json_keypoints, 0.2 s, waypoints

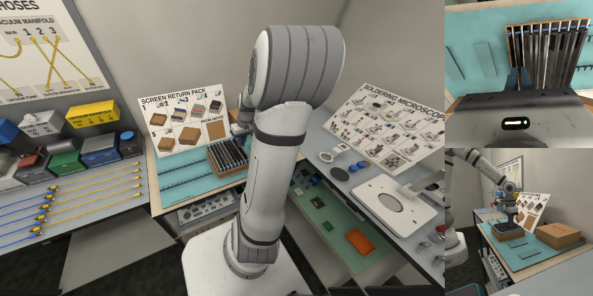R 434 -165 100, 0 3 -100, 0 100 3, 9. Base. Head -23 46. Camera -2 119 612, 64 -27 -72, -39 -92 0
{"arm": {"points": [434.4, -168.4, 220.4, 434.3, -179.7, 100.0, 434.2, -150.5, 100.8]}, "base": [0.0, 0.0, 0.000], "head": [-0.399, 0.809]}

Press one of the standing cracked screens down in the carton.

{"arm": {"points": [436.4, -162.6, 219.2, 436.6, -193.9, 99.1, 436.6, -130.7, 99.3]}}
